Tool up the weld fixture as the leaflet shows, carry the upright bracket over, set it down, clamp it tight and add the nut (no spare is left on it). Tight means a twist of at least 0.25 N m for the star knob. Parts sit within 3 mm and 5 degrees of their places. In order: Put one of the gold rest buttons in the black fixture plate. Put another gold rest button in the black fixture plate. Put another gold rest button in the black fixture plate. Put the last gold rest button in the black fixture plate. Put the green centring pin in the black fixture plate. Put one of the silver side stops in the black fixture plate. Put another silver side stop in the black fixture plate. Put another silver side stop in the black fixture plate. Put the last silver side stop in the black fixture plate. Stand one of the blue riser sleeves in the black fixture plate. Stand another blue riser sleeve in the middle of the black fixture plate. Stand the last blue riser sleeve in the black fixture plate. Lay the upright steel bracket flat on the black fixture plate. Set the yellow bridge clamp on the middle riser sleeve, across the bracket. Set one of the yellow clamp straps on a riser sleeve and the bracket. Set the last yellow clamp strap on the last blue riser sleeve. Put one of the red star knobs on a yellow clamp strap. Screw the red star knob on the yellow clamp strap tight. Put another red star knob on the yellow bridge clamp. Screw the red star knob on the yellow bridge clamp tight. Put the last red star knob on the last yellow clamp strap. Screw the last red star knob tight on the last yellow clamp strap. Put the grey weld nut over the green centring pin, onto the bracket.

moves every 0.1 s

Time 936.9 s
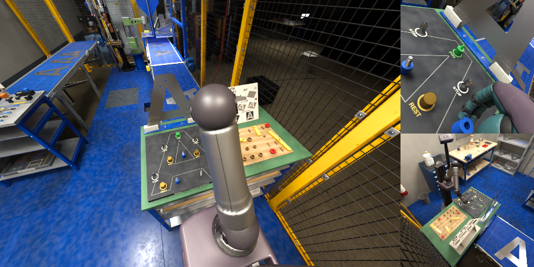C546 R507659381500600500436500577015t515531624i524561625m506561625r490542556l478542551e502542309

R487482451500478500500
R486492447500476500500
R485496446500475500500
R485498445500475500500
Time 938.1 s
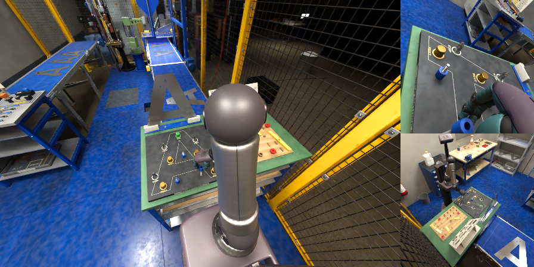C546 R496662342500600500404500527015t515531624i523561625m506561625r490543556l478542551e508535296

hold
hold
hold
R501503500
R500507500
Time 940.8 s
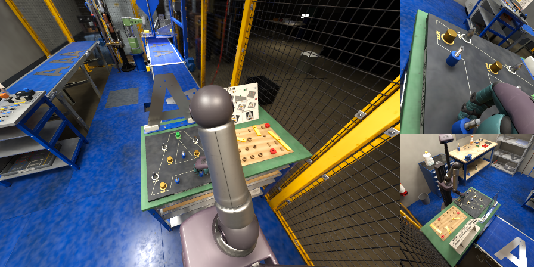C546 R496678342500600500404500526017t515530624i524562626m506561625r490543556l478542551e501545315

Rt500496500i500504500m500505500
Rt500495500i500507500m500506500r500499502l500499501
Rm500506500r500498504l501498505
Rt500499500i500503500m500503500r500499503l500499504
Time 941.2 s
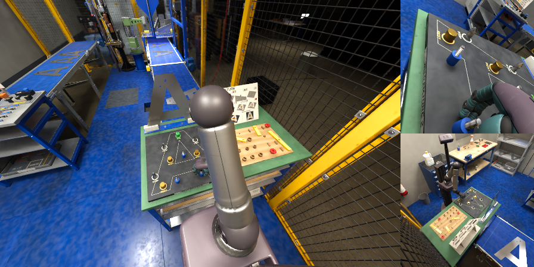C546 R496678342500600500404500526028t515525624i524568626m506568625r490542558l478540552e501546315

Rr500499506l501498504
R501492500t500496500i500503500m500504500l501499504
R501479500r500499505l501500504
R500462499r500500502
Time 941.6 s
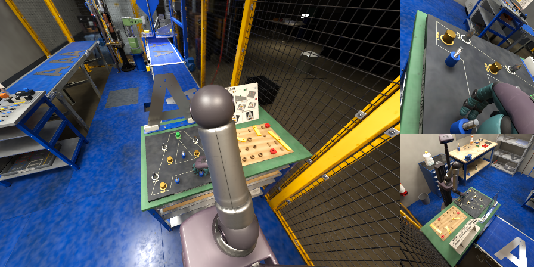C546 R496676342500600500404500526034t514522624i524571626m506572625r490540564l479539558e501544312

R500449499r500500502
R498445504499503503500t501489500i500511500m500510500l500500501
R493449512499509507500t501478500i500523500m500522500
R487458520498514512500t500475500i500525500m500524500
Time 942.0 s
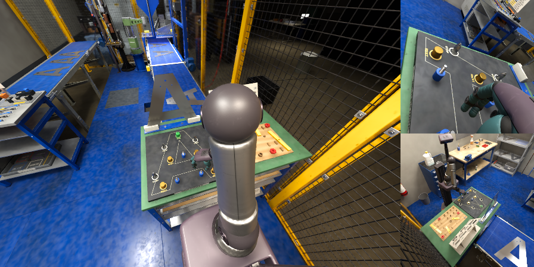C546 R494660344497600500405497530057t515511625i524584626m506583625r490540566l479539559e508535295

R483469525498517515500
R481476528498518516500m500507500
R481481529499519517500
R481482528499519517500
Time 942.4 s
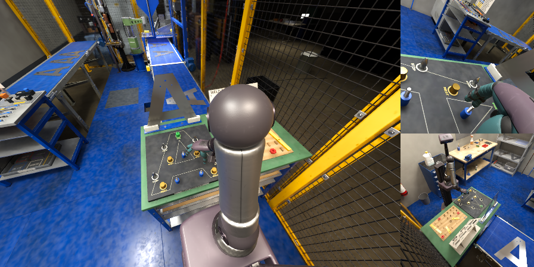C546 R488651352480598500414483548091t515494624i524600626m506599626r490540566l478539560e509534293

R481483528499520517500
R480482528499519517500
R480483528499520517500
R481483527499520517500
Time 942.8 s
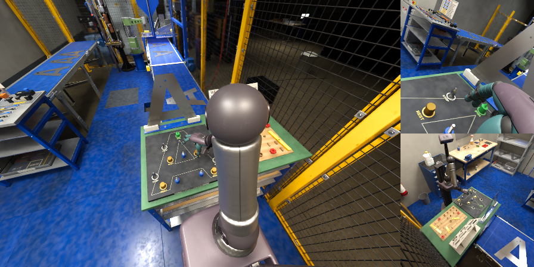C546 R480645362463593505431469565091t515494624i524600626m506599626r490540566l478539560e509535295

R481483527499520516500
R481483527499519516500
R480483526499519517500
R480483526499519517500
